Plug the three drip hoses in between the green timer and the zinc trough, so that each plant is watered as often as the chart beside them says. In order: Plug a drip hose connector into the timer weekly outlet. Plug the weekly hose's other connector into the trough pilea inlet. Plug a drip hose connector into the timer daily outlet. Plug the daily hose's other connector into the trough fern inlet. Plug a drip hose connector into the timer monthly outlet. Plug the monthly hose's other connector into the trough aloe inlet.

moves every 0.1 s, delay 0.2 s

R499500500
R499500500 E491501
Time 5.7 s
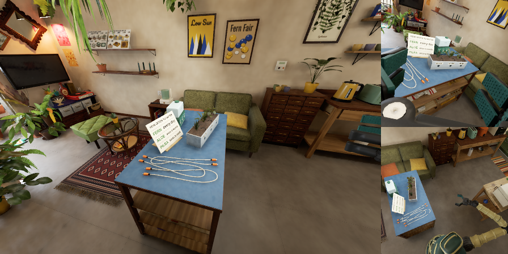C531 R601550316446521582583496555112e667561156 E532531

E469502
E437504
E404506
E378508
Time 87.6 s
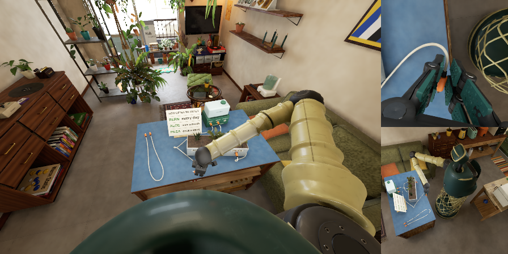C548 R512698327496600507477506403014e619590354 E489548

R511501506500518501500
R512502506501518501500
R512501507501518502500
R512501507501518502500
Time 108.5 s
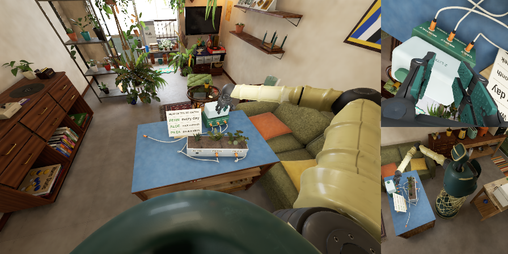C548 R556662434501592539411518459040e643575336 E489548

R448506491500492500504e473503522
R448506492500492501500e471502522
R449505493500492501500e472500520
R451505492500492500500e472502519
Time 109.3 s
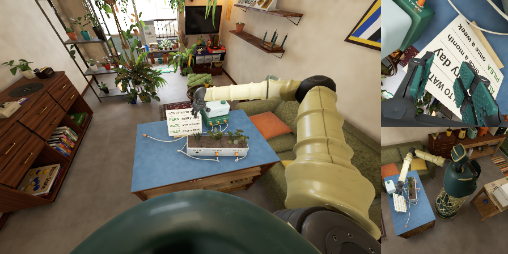C548 R507665427491593537424518437044e617574355 E489548

R448505490501492501500e466506516
R450505491501492500497e464504515
R450506491500492500500e463505514
R448505491500492500500e462507513
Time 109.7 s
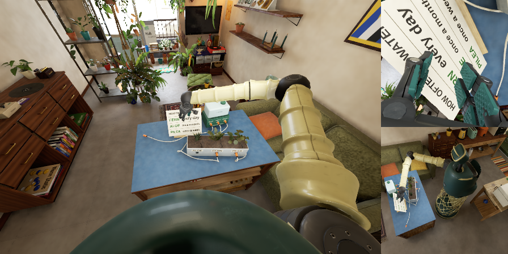C548 R485669423487592536432518429048e602577363 E489548

R448503491501492501500e460505512
R449505489501492501500e461504510
R449504491501492500500e459506509
R448503493501492500500e458507508
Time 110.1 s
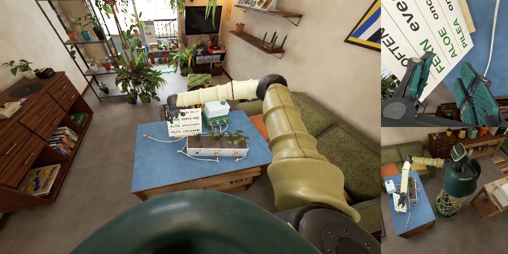C548 R462671419482592534442518421046e584579369 E489548

R447506494501492501500e458506506
R448511492501493501500
R451516492501493500500e455516503
R453522493500493499500e459520500
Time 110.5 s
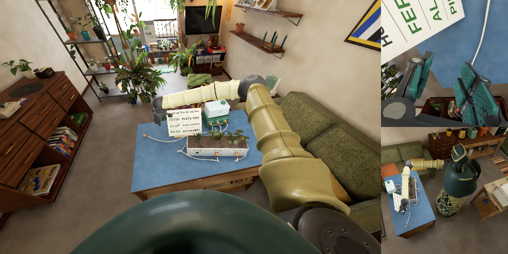C548 R439673416478592533452519415046e565581373 E489548

R458529493497493498500e458522498
R461532493494493496500e453522496
R467537491492494494500e456527493
R474534493493495495500e462525492
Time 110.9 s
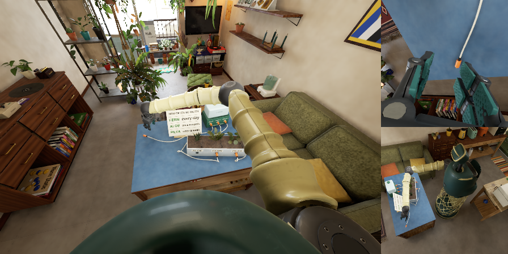C548 R419684413478594527462517409046e545589373 E489548

R482529495496496497500e472520493
R489521496498497498500e481515495
R494511498e491508497
hold
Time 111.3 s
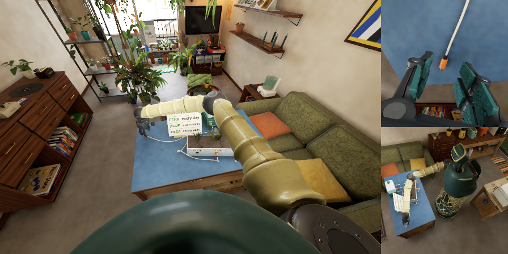C548 R408698410483597517470511405046e528599370 E489548

hold
hold
R500506503498500498490
R500513506494501496482
